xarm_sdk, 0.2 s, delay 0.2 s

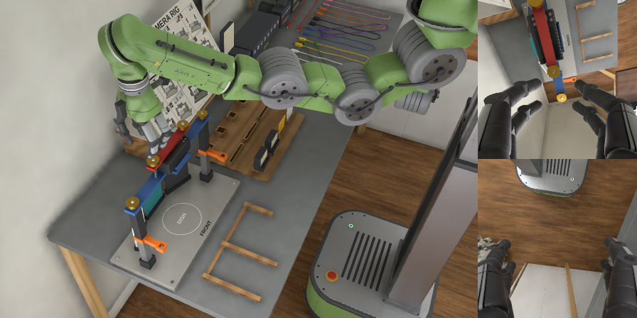R 84 -367 70, 0 0 -100, 98 17 0, 126, tips 18 -74 147, 18 74 147, -18 74 147, -18 -74 147. L 573 522 401, 0 0 -100, -97 25 0, 46, tips 18 31 147, 18 -31 147, -18 -31 147, -18 31 147. Base. Camera 83 1096 1133, 29 -61 -73, -90 -43 0
right.set_servo_cartesian([84.4, -367.4, 69.9, -179.7, 0.0, 100.0])
right.set_gripper_position(850)
right.move_thumb(18.4, -73.9, 146.7)
right.move_index(18.4, 73.7, 146.7)
right.move_middle(-18.4, 73.7, 146.7)
right.move_ring(-18.4, -73.7, 146.7)
left.set_servo_cartesian([572.6, 522.3, 400.6, 179.9, -0.2, -104.6])
left.set_gripper_position(309)
left.move_thumb(18.3, 31.1, 146.9)
left.move_index(18.4, -30.6, 147.0)
left.move_middle(-18.4, -30.7, 146.6)
left.move_ring(-18.4, 31.2, 146.9)
base.move(0.0, 0.0, 0.0)

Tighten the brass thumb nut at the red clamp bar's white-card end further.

right.set_servo_cartesian([84.3, -367.7, 69.7, -179.7, 0.0, 100.0])
right.move_middle(-18.4, 73.6, 146.7)
right.move_ring(-18.4, -73.6, 146.7)
left.set_servo_cartesian([570.9, 520.9, 350.9, 180.0, -0.1, -78.3])
left.set_gripper_position(313)
left.move_thumb(18.4, 31.5, 147.2)
left.move_index(18.4, -31.0, 147.1)
left.move_middle(-18.4, -30.6, 146.7)
left.move_ring(-18.4, 30.7, 146.5)
base.move(-0.1, 0.1, 0.0)
